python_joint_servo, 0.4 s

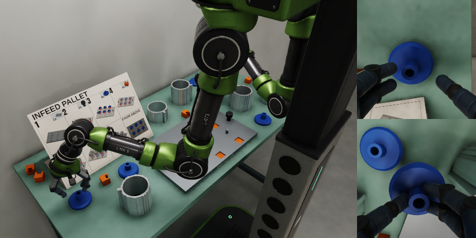R joints 19 -10 125 24 -82 143, 429 -294 102, 0 -1 -100, -93 -37 0, 14, tips 0 -15 144, 12 17 146, -12 15 146. L joints 37 3 106 -22 -75 -146, 414 524 71, -1 0 -100, 31 95 0, 48, tips 0 33 145, 12 -32 147, -12 -32 147. Torso joints 674. Base. Camera -265 731 864, 53 -57 -62, -73 -68 0
right.servo_j([0.329, -0.180, 2.175, 0.424, -1.436, 2.497])
right.gripper.move(0.014)
right.move_thumb(0.000, -0.015, 0.144)
right.move_index(0.012, 0.017, 0.146)
right.move_middle(-0.012, 0.015, 0.146)
left.servo_j([0.649, 0.045, 1.849, -0.387, -1.313, -2.553])
left.gripper.move(0.048)
left.move_thumb(0.000, 0.033, 0.145)
left.move_index(0.012, -0.032, 0.147)
left.move_middle(-0.012, -0.032, 0.147)
torso.move(0.674)
base.move(0.000, 0.000, 0.000)

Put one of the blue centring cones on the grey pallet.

right.servo_j([-0.064, -0.293, 2.266, 0.418, -1.403, 2.517])
right.gripper.move(0.000)
right.move_thumb(0.000, -0.003, 0.139)
right.move_index(0.012, 0.004, 0.142)
right.move_middle(-0.012, 0.004, 0.142)
left.move_thumb(0.000, 0.033, 0.146)
left.move_middle(-0.012, -0.033, 0.147)
